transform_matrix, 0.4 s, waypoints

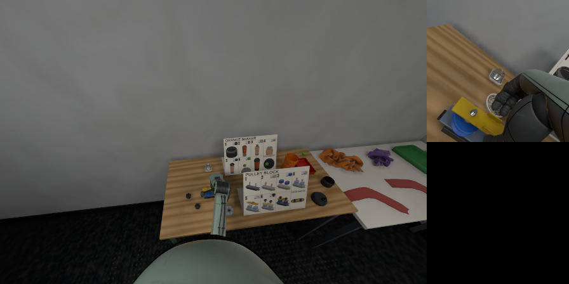R 592 -50 100, 4 0 -100, 100 4 4, 45, tips 20 24 148, 30 88 150, 8 88 150, -13 48 80. Base. Head -5 43. Camera 113 -7 976, 72 -6 -69, -8 -100 0
matrix: -0.044 0.998 0.039 0.592 0.999 0.044 0.002 -0.050 0.001 0.039 -0.999 0.100; gripper: 0.045; thumb: 0.020 0.024 0.148; index: 0.030 0.088 0.150; middle: 0.008 0.088 0.150; ring: -0.013 0.048 0.080
base: 0.000 0.000 0.000
head: -0.080 0.758

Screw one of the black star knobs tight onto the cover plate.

matrix: -0.136 0.990 0.033 0.583 0.991 0.135 0.006 -0.038 0.001 0.033 -0.999 0.137; gripper: 0.050; thumb: 0.020 0.022 0.149; index: 0.030 0.091 0.150; middle: 0.008 0.091 0.150
